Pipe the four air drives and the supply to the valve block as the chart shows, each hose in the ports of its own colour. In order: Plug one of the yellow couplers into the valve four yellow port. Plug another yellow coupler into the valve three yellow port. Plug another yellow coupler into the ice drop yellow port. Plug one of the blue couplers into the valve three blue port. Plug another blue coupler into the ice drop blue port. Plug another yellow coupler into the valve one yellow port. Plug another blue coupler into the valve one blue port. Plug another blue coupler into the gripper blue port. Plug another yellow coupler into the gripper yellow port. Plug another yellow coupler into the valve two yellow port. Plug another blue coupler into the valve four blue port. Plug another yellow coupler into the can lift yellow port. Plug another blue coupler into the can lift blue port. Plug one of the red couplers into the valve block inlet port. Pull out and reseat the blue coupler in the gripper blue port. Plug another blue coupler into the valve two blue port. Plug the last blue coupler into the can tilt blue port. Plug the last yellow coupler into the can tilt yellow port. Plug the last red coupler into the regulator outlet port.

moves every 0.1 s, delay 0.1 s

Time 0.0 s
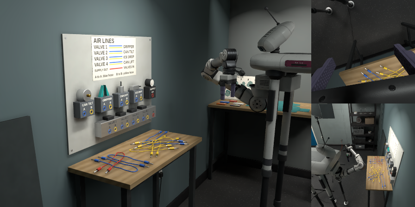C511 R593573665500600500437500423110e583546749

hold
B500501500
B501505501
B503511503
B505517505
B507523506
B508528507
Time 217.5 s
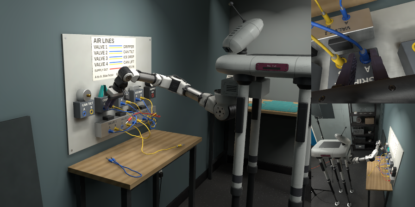C511 R427589675452583529448500415027e523561713

hold
hold
R500500500500500500473
hold
hold
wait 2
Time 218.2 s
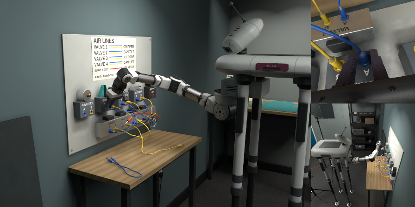C511 R426590675452583529448500415020e523562712

hold
hold
hold
hold
R505499498
R509499495e504495503
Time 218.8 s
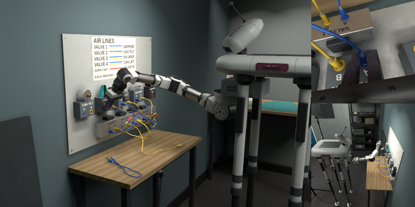C511 R426590675452583529448500414014e523562713

R514499492
R518499490
R521499488
R523499487
R521499488
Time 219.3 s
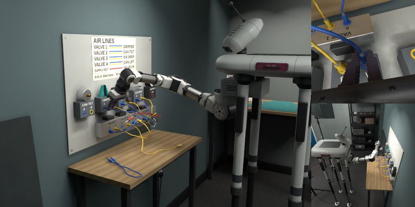C511 R431590672452583529448500414014e525561714

R519500488e505495503
R513500492
hold
R501500500500500500500
hold
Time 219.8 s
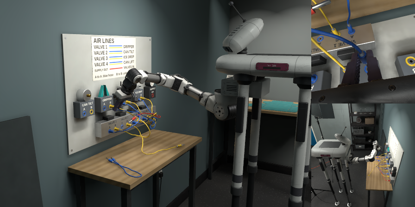C511 R439590667452583529448500414014e527559716

hold
hold
R505495500501500501500
R512488500
R523477500502500503500
R532469500502500504500
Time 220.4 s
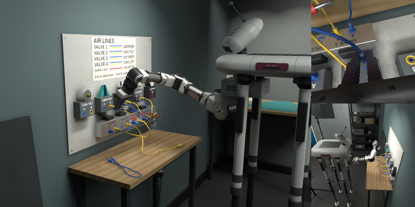C511 R441588667451582529448500414014e528558716

R538465501503500505500e523479510
R540464502503500505500e525479510
R541466503503500505500e526481510
R541469505503500505500e526485511
R540473507503500505500e527488512
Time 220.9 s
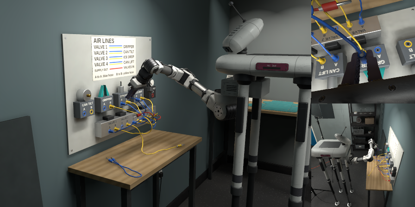C511 R459571668444576533449499414014e539550722

R540476509504499505500
R540479510504499505500
R540481512503499505500
R539484513503499505500
R539486514503499504500
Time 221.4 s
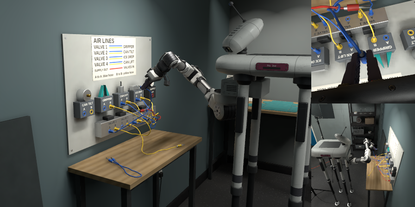C511 R479560672437568536450500413014e553547729

R538487514503499505500e535501514
R538488514503498505500e546496513
R539488514503498505500e551496512
R539487514503498505500e553498510
R538488514503499505500e550503509
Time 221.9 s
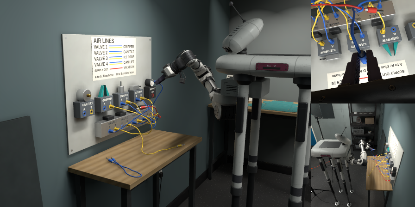C511 R498553679429560537453500412014e573547736

R537488514503499504500e552504506
R531490511502499503500e542506504
R523492508501499502500e534505502
R513495504e519502500
R506497501500500500500e509499499
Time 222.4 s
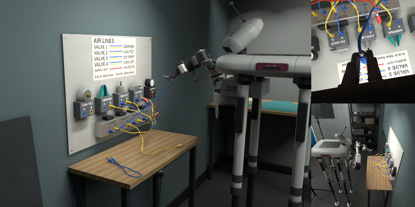C511 R514548685424553538456500410014e595549739

hold
hold
hold
hold
hold
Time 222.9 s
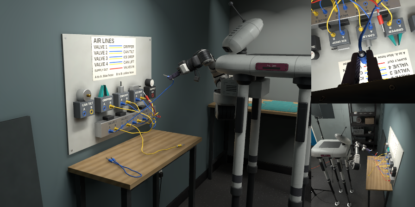C511 R515548685424553538456500410014e597549739

hold
R504496500
R506494500
R508492500
R509491500
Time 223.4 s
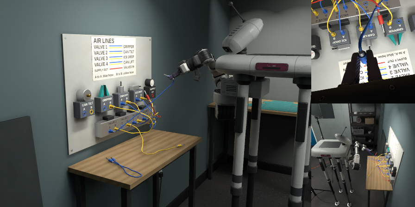C511 R516547685424552537456500410014e598549739

R510490500e507496497
R509491500e511494496
R507493500e510495496
hold
hold
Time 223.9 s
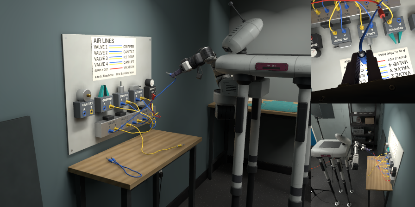C511 R519545685424553537456500410014e601548738

hold
hold
hold
hold
hold
